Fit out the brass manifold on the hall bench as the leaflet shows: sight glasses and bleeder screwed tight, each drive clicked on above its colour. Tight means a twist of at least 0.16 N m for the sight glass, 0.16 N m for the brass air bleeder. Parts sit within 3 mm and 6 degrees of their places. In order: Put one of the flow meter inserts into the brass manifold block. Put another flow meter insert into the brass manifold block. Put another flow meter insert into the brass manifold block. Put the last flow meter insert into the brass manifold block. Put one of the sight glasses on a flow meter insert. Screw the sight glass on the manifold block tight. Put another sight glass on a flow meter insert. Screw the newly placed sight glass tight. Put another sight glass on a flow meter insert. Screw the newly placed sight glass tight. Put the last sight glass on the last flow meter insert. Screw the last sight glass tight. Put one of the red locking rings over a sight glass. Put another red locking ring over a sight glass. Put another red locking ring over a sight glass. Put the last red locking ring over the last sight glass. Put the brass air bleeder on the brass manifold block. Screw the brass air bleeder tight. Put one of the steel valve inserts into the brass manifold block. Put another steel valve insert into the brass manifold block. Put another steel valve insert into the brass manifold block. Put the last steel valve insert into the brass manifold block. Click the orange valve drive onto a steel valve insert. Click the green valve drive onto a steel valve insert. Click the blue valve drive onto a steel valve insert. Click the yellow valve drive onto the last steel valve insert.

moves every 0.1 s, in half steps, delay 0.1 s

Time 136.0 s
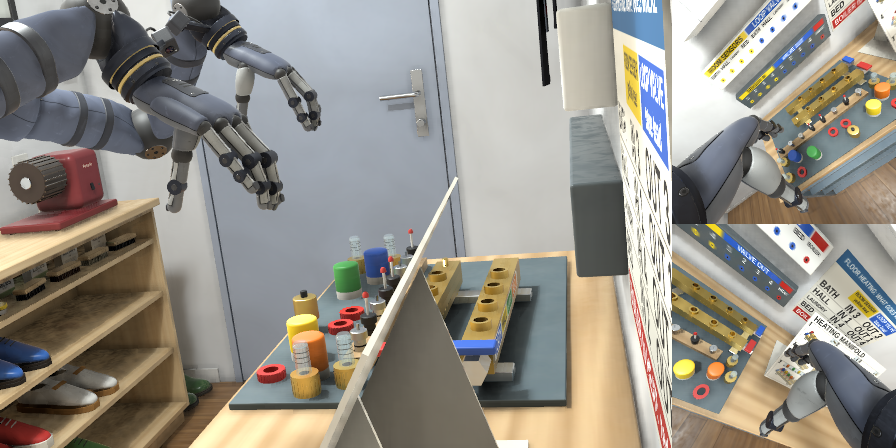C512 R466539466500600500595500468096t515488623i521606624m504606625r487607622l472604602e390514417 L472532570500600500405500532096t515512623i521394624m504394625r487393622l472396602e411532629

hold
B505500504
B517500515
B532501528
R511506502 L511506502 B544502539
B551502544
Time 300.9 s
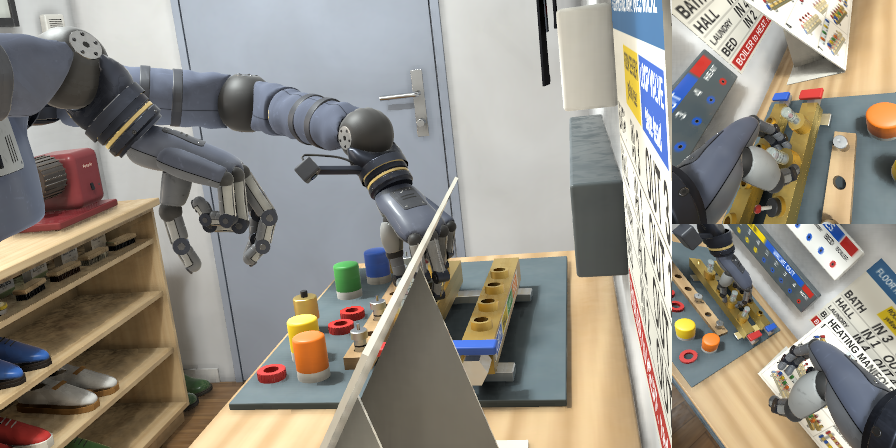C512 R467550447500600501600500509040t515519624i524574625m507574625r490540566l478539559e395501378 L515584503500600500455500590023t521472624i523434625m506433625r490458556l478458551e461523590

L504500502500502500500
hold
Lt490491497
L504500502500504500500t489482494i499508498m500509497r500500501
L504500502500508500500t491472489i499513496m500513495
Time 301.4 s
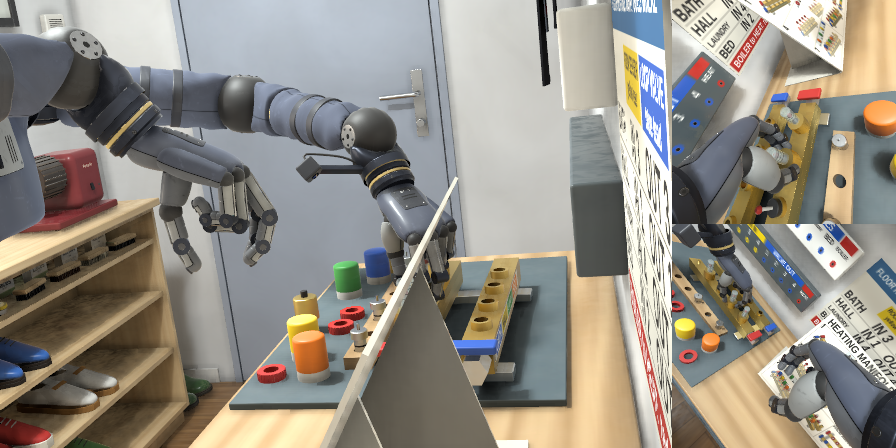C512 R467550447500600501600500509040t515519624i524574625m507574625r490540566l478539559e395501378 L515584503500600500456500590023t520472624i523434625m506433625r490457556l478458551e461523589

L504500502500516500500
L504500502500526500500t490473489r500499499
L504500502500538500500m500514495
L506500501500548500500
L506500501499548498500
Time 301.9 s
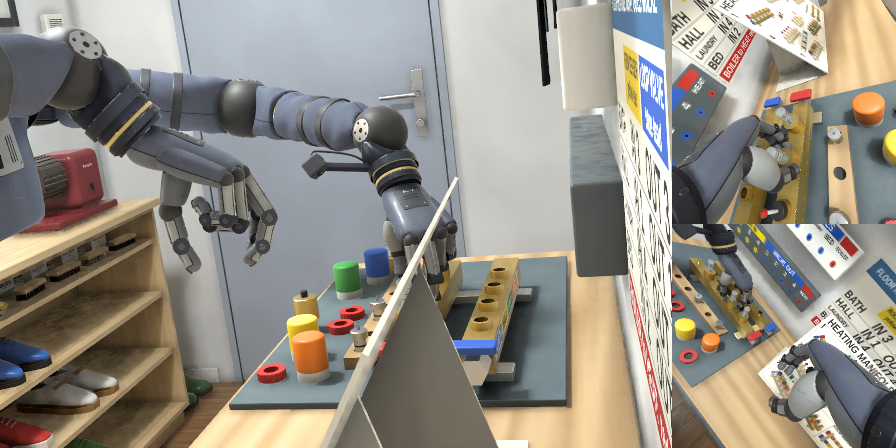C512 R466550447500600501600499509040t515519624i524574625m507574625r490540566l478539559e395501378 L515584503500600500474500596022t520471624i524435625m506433625r490457556l478458551e461525587

L503500500499540498500t486473489m500513495
L503500500500526500500
Le504496485
Lt484474489i499507498m500514494
hold
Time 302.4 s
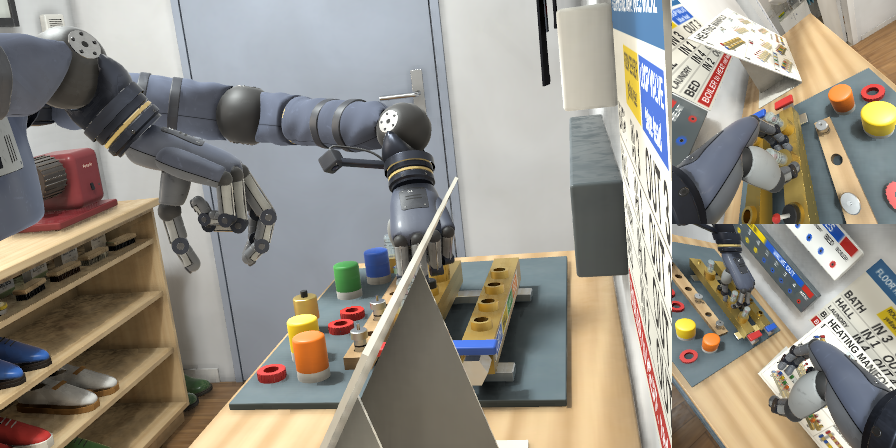C512 R466549447501600501600499509040t515519624i524574625m507574625r490540566l478539559e395501378 L514584503500600500501500600018t522469623i524438624m506433625r490457556l478458551e461527581

hold
Lt490477491i499506498m500513494
L511500502499500498500t495490497i499503499m500506498
L511498502t500501500i500499500m500500501
L508494501500500500500t499502500i500498500m500499500
L508480501t498503500i500498500m500498500
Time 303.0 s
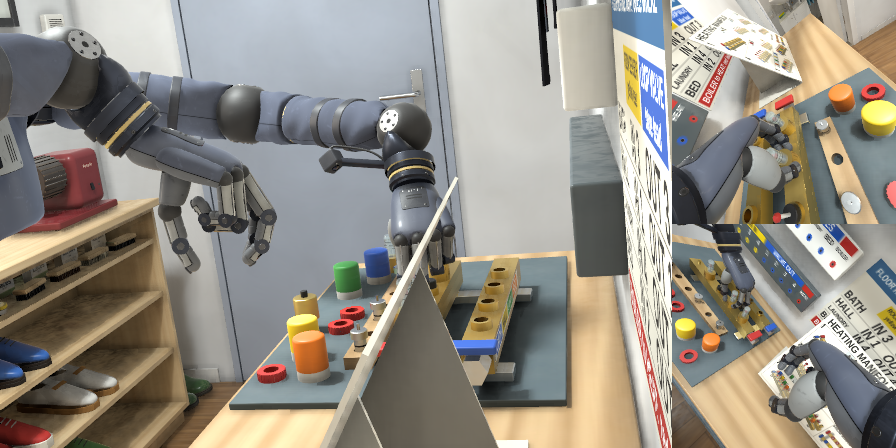C512 R466550447500600501600499509040t515519624i524574625m507574625r490540566l478539559e395501378 L515584503500600500501500600022t524471623i525436624m506432626r490457556l478458551e461526581

L507464500t497503500i500497500m500497499
L502442503499498498500t495508500i499493500m500493499r500501502l500501501
L498428514t495508501i499492501m500495500r500502506l501502505e503460528
L497432545500496500500t495506501r500501504l500501503
L494448575501494502500r500503504l501502503
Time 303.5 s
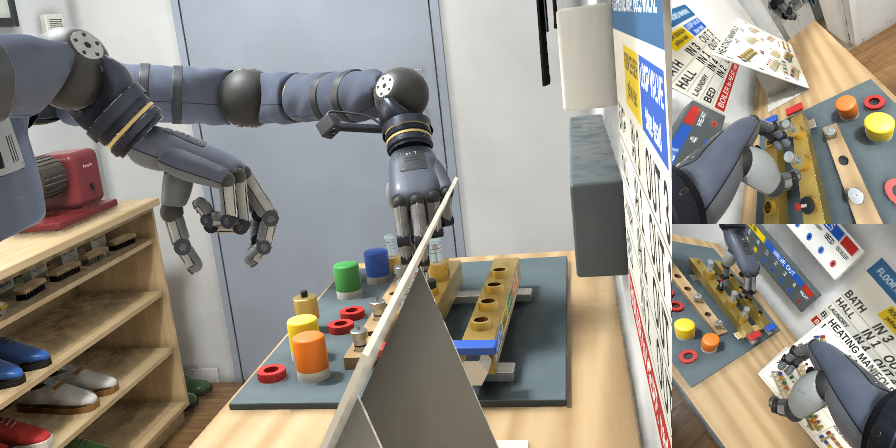C512 R467550447500600501600500509040t515519624i524574625m507574625r490540566l478539559e395501378 L516569508501600500499500600040t518481624i524426625m506425625r490458560l478460555e462519587

L494466595500492500500t498501500i500499500r500502504l501502503
L493478603498492501500i500499500
L493488606500492503500t499500500e468492577
L494494605501494502500r500500502l500500501e463488573
L496498604500494500500
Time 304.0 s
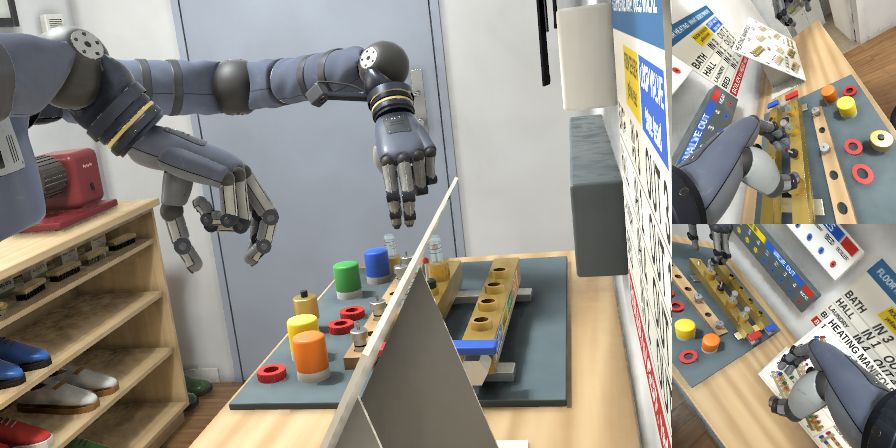C512 R467550447500600501600500509040t515519624i524574625m507574625r490540566l478539559e395501378 L514563533500600500492500600041t516482624i524425625m506425625r490460564l479462558e456517606

L496502604500492500500t500501500i500499500m500499500r500499501l500499501
L494506608501492502500
L491508607501494502500l500499501
L493516606500494500500l500500501e456500548
L497522605500492500500e459500541
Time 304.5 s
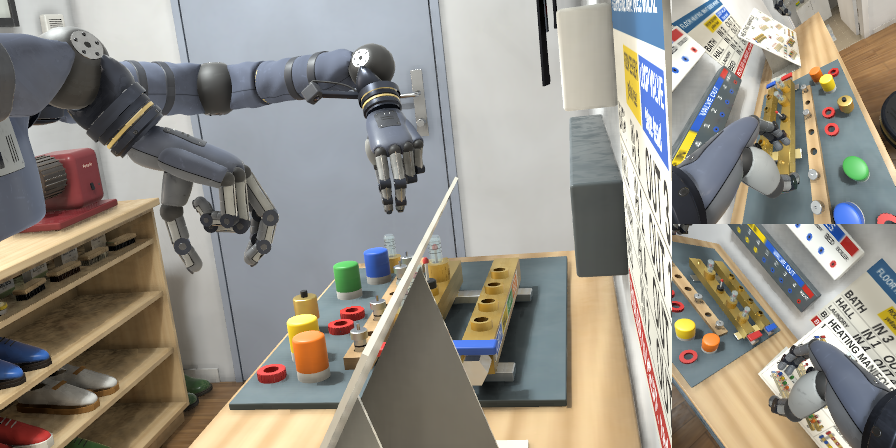C512 R467550447500600501600500509040t515519624i524574625m507574625r490540566l478539559e395501378 L512564563500600500486500599043t515482624i524424625m506424625r490460566l479461559e444517623

L497528605501492502500e465500534
L496532601501492502500
L493542593500492500500
L492550582500494500500
L496548551500496500500
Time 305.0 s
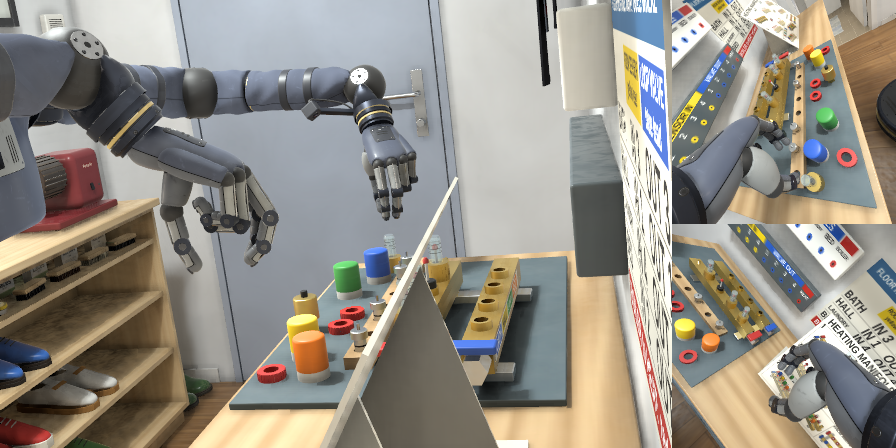C512 R467550447500600501600500509040t515519624i524574625m507574625r490540566l478539559e395501378 L511574590500600500478500598043t515482624i524424625m506424625r490460566l479461560e434518632

L499538518
L500522503
hold
hold
hold
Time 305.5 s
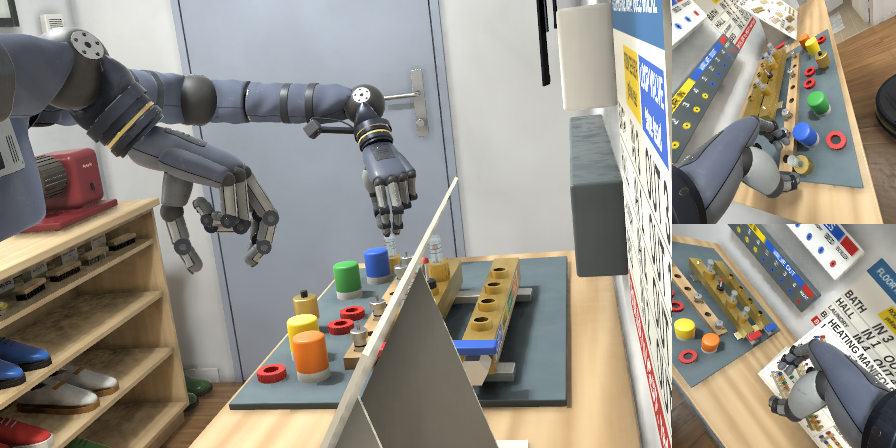C512 R467550447500600501600500509040t515519624i524574625m507574625r490540566l478539559e395501378 L511581595500600499477501597043t515482624i524424625m506424625r490460566l479461560e432521633

hold
hold
L502514499
L503528498
L502546499
L500554500
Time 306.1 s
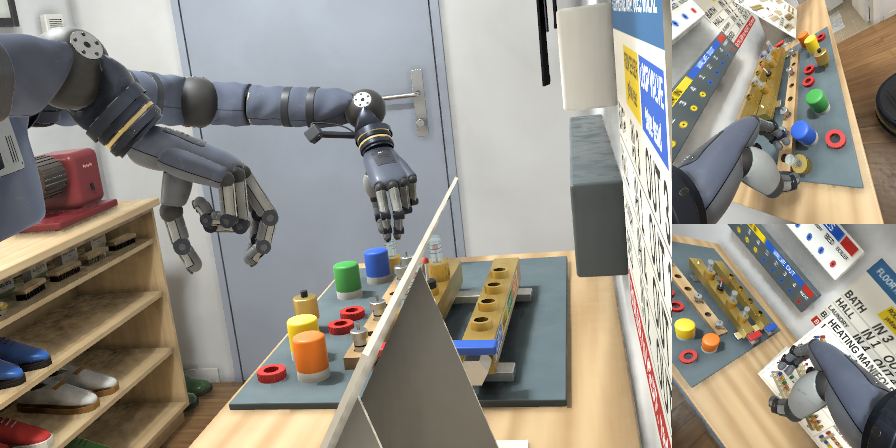C512 R467550447500600501600500509040t515519624i524574625m507574625r490540566l478539559e395501378 L511584595500600500477500597043t515482624i524424625m506424625r490460566l479461560e433522632

L499550498e506512491
L499536498
L499520498
L498510501
L498510501
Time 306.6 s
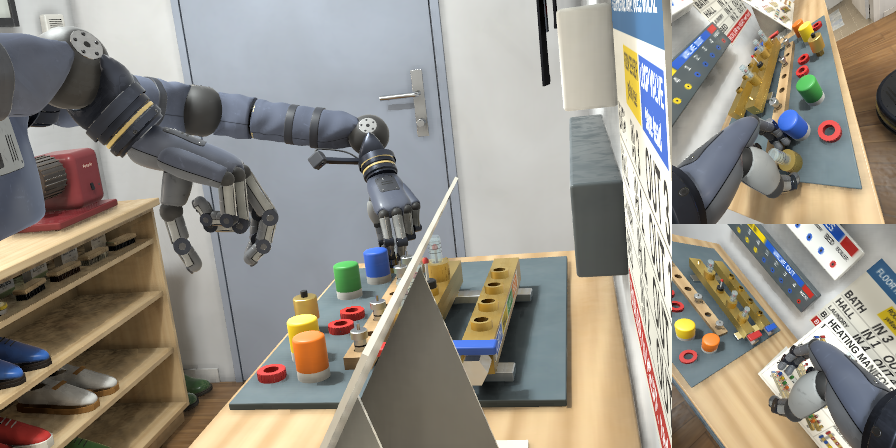C512 R467550447500600501600499509040t515519624i524574625m507574625r490540566l478539559e395501378 L511594594500600499477501597042t515482624i524424625m507426624r490460566l479461560e434526630

Lm500498501
Lm500497502
Lt500491500i500508500m500506502
Lt500488500i500511500m500510501
Lt500488500i500511500m500511501
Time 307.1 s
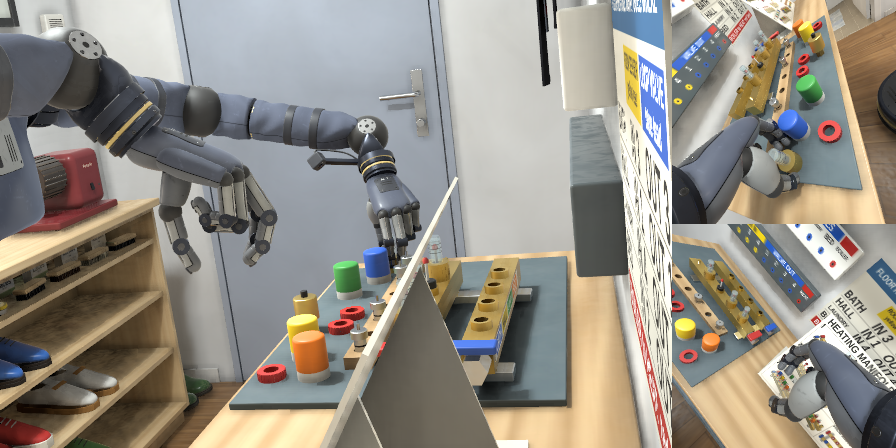C512 R466550447500600501600499509040t515519624i524574625m507574625r490540566l478539559e395501378 L511594594501600498477502597039t515480625i524426625m506427625r490460566l479461560e434526630

Lt500496499i500502500m500501499
Lt500491497i500501499m500502498r500500498l500499498
Lt500485495i499504498m499506497r500500497l501500497
L500498500t500487497r500500497l501499497
Lt500491498i499503499m500506498r500500497l501499498
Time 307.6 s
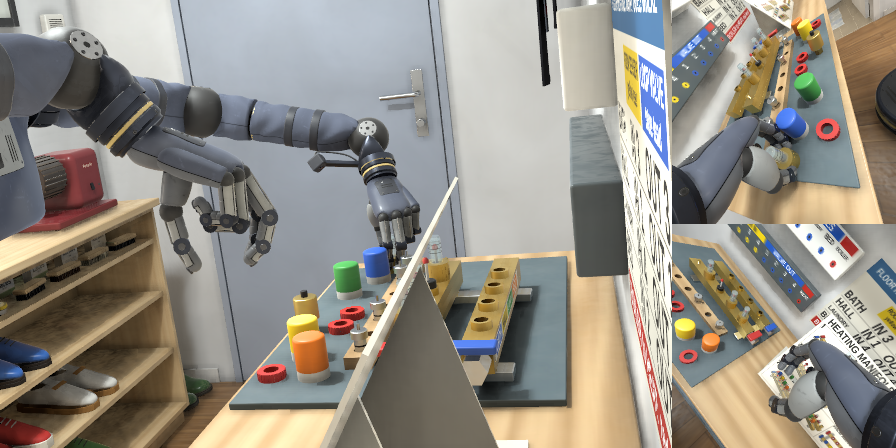C512 R467550447500600501600500509040t515519624i524574625m507574625r490540566l478539559e395501378 L511596594500600499477501597024t516472624i524434625m506432625r490460564l479461558e434526630

L503488500t500492498r500500497l500500498
L503474500r500500497l500500498
L502456496500494500500r500500497l500500498
L503438488500488500500
L504430469500480500500t500491498r500499497l500499498
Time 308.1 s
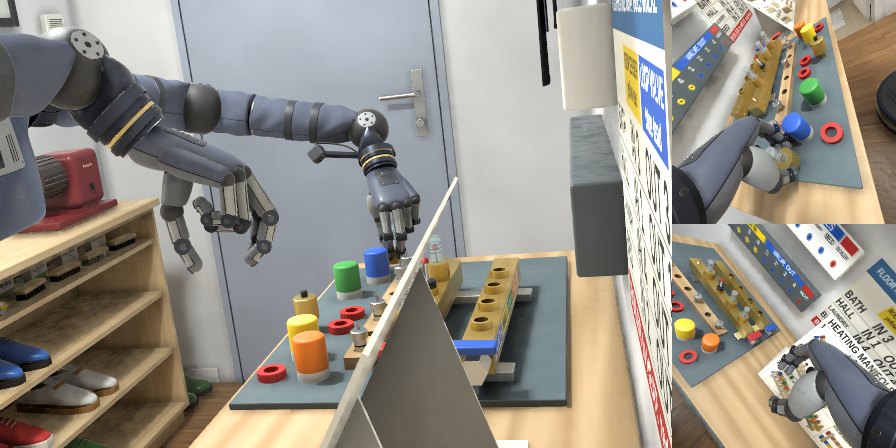C512 R467550447500600501600500509040t515519624i524574625m507574625r490540566l478539559e395501378 L511590594500600500475500597024t516472624i523434625m507432625r490460559l479460554e433524631

L507434442500470500500
L508444421500466500500
L510456410500466500500t500490498r499499499l500499499
L510464407500464500500t500491498l500499499e523476487
L510470407500464500500t500489497i500504499m499507498r499499499
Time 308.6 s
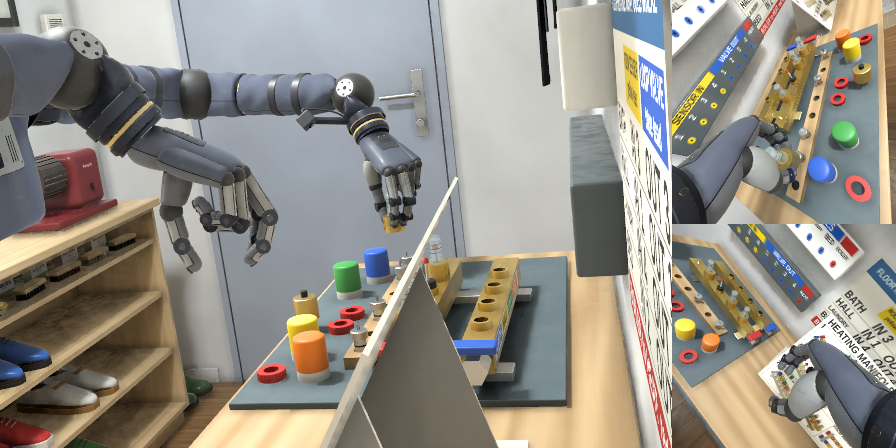C512 R467550447500600501600500509040t515519624i524574625m507574625r490540566l478539559e395501378 L513574578500600500450500587024t515472624i523434625m507432625r490459557l478459552e433518633

L510474407500464500500t500488496i500505499m499507497r500499499
L511480402498464501500t500486496m500508497
L514482402497464500500r500499500
L513486405500464500500t500485496i499506498m500509497
L513492405500464500500t500487497i499506499
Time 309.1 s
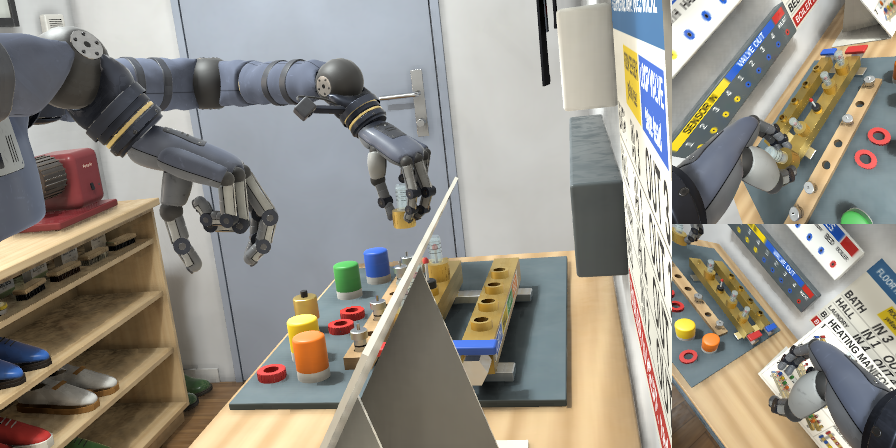C512 R467550447500600501600500509040t515519624i524574625m507574625r490540566l478539559e395501378 L516567551500600500424500565023t515472624i524434625m506432625r490457556l478458551e443514625

L514494402500464500500t501485496
L513502405500464500500e551498421
L511512409499466498500
L508524431499472498500
L504534462500482500500
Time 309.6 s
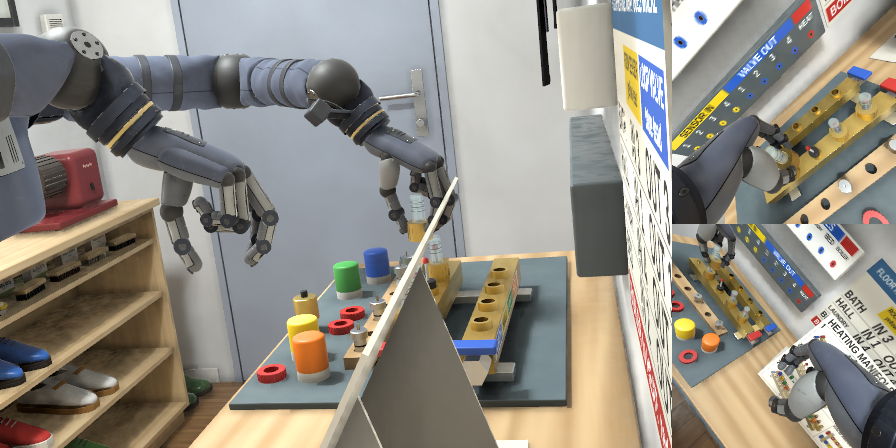C512 R467550447500600501600500509040t515519624i524574625m507574625r490540566l478539559e395501378 L520567525500600500407500537023t515472624i524435625m506432625r490457556l478458551e457515604

L499538486500492500500t500490498i499503499m500507498
L499536498
L498526501
hold
hold
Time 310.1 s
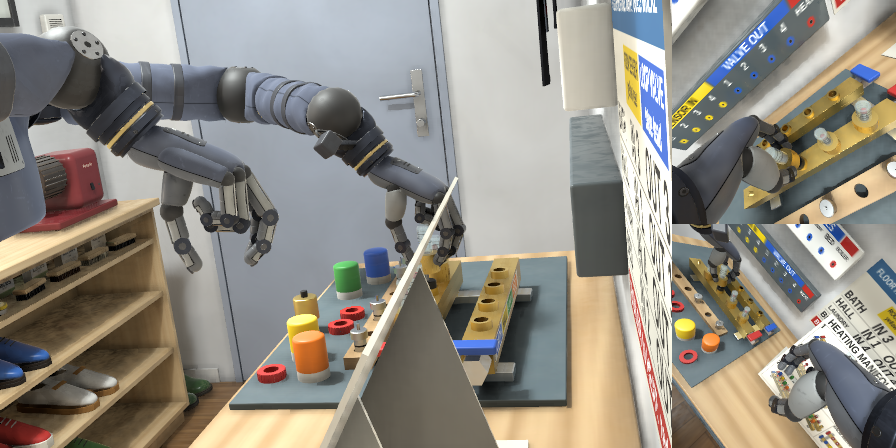C512 R467550447500600501600500509040t515519624i524574625m507574625r490540566l478539559e395501378 L520576520500600500404500529024t515472624i523434625m506432625r490457556l478458551e459520598

hold
hold
hold
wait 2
L499502498502500499500
L496508495503500498500
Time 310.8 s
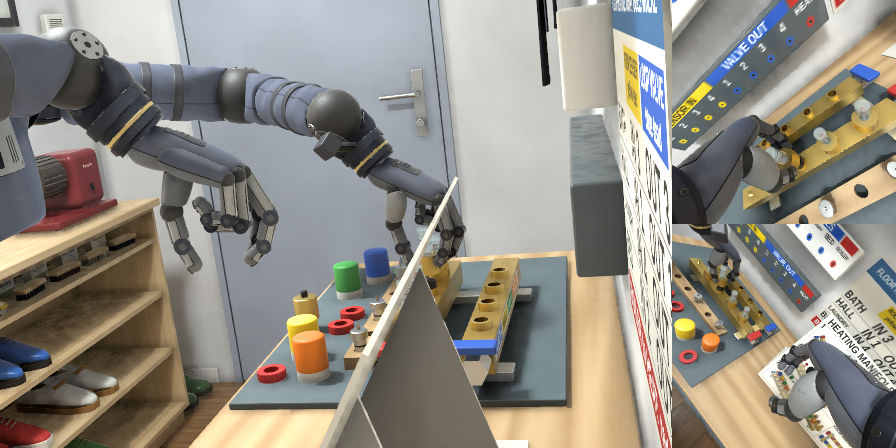C512 R467550447500600501600500509040t515519624i524574625m507574625r490540566l478539559e395501378 L520576520500600500404500529024t515472624i523434625m506432625r490457556l478458551e459520598

L496516495
L499522498
L500526503
L500524503
L501514502498508501500
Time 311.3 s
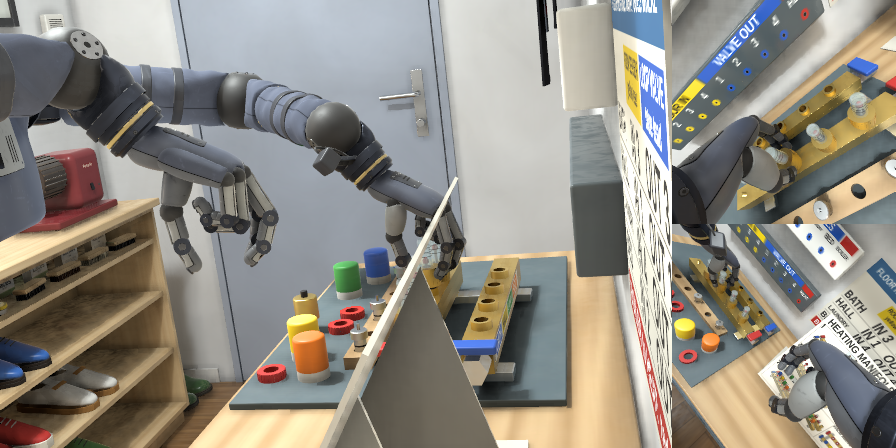C512 R467550447500600501600500509040t515519624i524574625m507574625r490540566l478539559e395501378 L520581519501600501404501529024t515472624i523434625m506432625r490457556l478458551e458522597

L502504503498522501500
L504502505498544501500t500488497i500504499e496486518
L502502503498564501500t499486496i500505499m499507498e497474520
L504502505500570500500t499484495i499506498m499508497
L505502504500568500500
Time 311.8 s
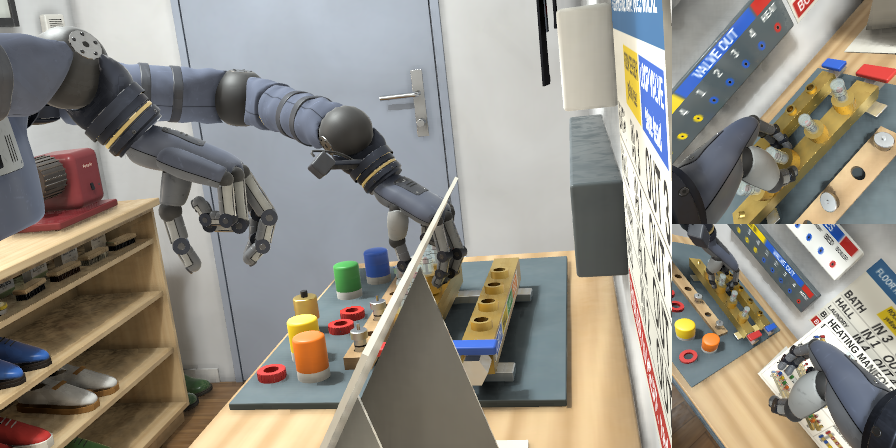C512 R466550447500600501600499509040t515519624i524574625m507574625r490540566l478539559e395501378 L520583519500600500418500557023t517472624i524434625m506433625r490457556l478458551e458520600

L505502504500568500500
L507502502500570500500t497485496
L507502502500572500500
L506502501497574500500
L506502501497580500500
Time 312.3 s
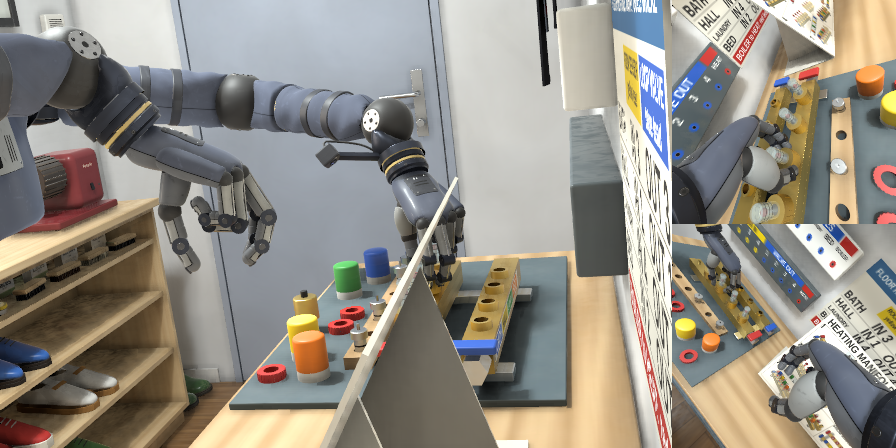C512 R466550447501600501600499509040t515519624i524574625m507574625r490540566l478539559e395501378 L520583519500600501471499596023t518472624i523434625m506434624r490457556l478458551e459523596

L506502501500584500500t495485495
L506502501500574500500
L506502498500556500500
L504500499500532500500
hold
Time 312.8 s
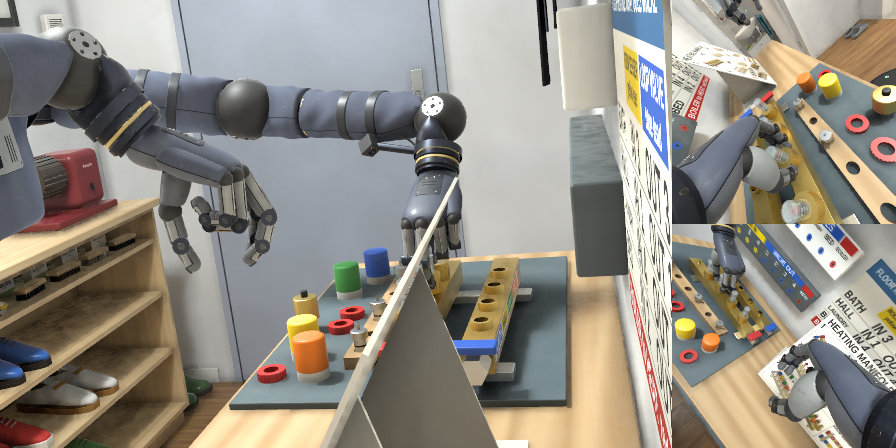C512 R466550447501600501600499509040t515519624i524574625m507574625r490540566l478539559e395501378 L520583520500600500537500593023t518472624i523434625m506433625r490457556l478458551e463524573

hold
hold
Lt494486496m501508498
L505500496
hold
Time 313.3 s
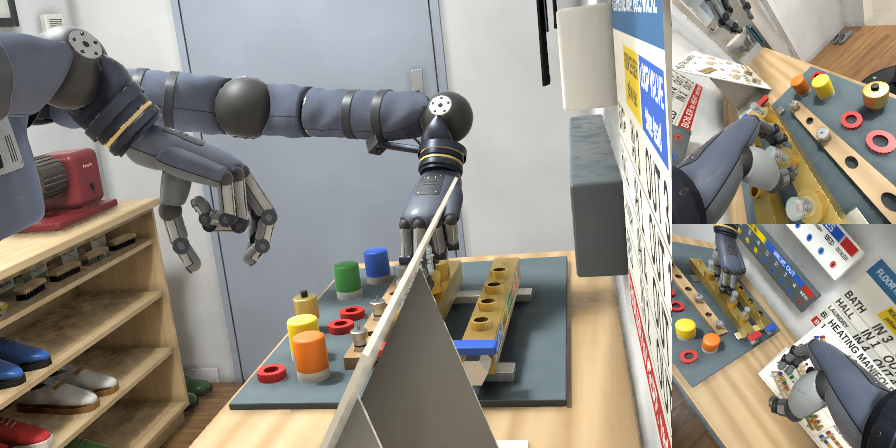C512 R466550447500600501600499509040t515519624i524574625m507574625r490540566l478539559e395501378 L520583520500600500542500591023t517472624i523434625m506433625r490457556l478458551e463523570

hold
L505500496500490500500t497492498i500503500m500505499
L505498496500474500500t500499500i500501500m500501500e497502550
L506498498500450497500t500501500i500498500m500499500
L504500499499428498500t500502500i499497500m500497500
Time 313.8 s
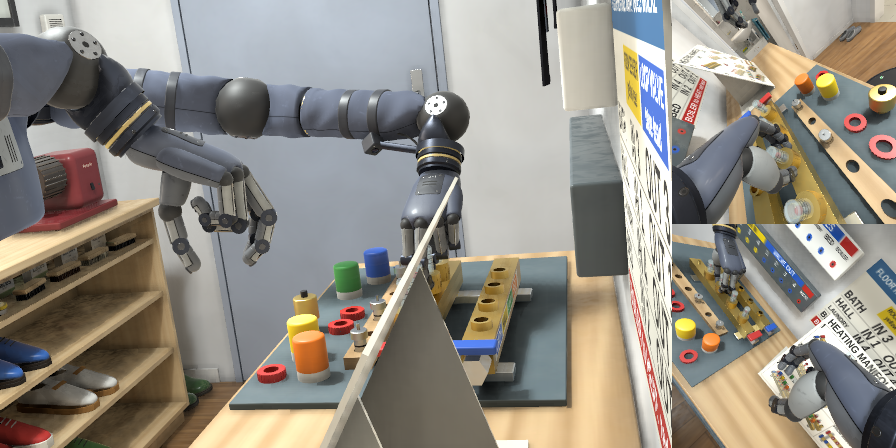C512 R466550447500600501600499509040t515519624i524574625m507574625r490540566l478539559e395501378 L520583519499600500533500594025t516473624i524434625m507432625r490457556l478458551e463524575

L502500499497420500500t499503500i499497500m500496500
L499500498498422501500t499504500i500496500m500496500r500501502l500501501e483484573
L496500498500424500500t499504500m499497500r500503503l501502503
L499498498499428498500r500502506l501502506
L499498498497432500500r500500504l500500504
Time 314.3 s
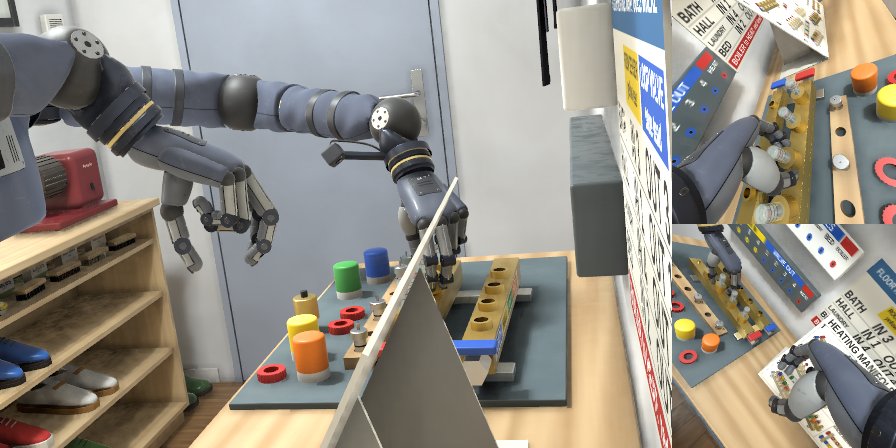C512 R467550447500600501600500509040t515519624i524574625m507574625r490540566l478539559e395501378 L521583519500600501464499593036t516478624i524428625m507427625r490459558l478459552e459522597

L500500500498432501500r500500503l500500502e497488512
L498500501501432502500r500500502l500500502
L500500500500430500500r500500502
L502498499500424500500r500500502l500500502
L502500499500414500500r500500502
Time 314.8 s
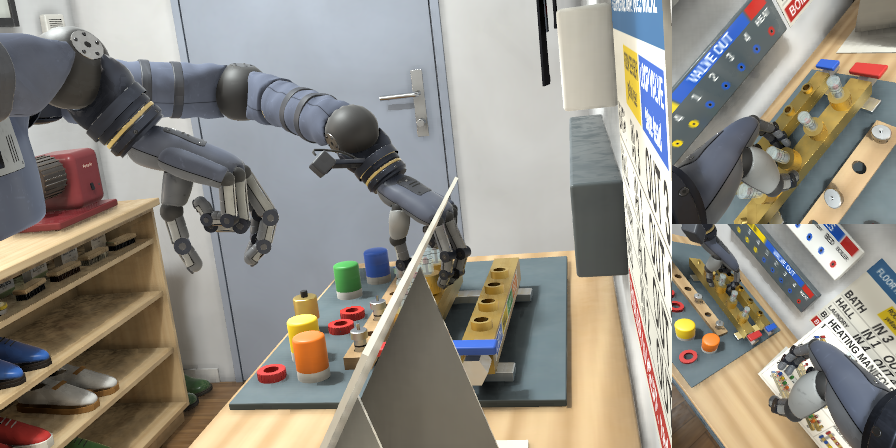C512 R467550447500600501600500509040t515519624i524574625m507574625r490540566l478539559e395501378 L521583519500600500415500552037t515479624i524427625m506426625r490459563l478460558e458519599

L500500497502404499500e517512442
L502500499502400499500i500499500r500500501l501501501
L502500499500400500500
L500502500501400502500e514512406
L498500501501406502500t500494500i500505500m500506500
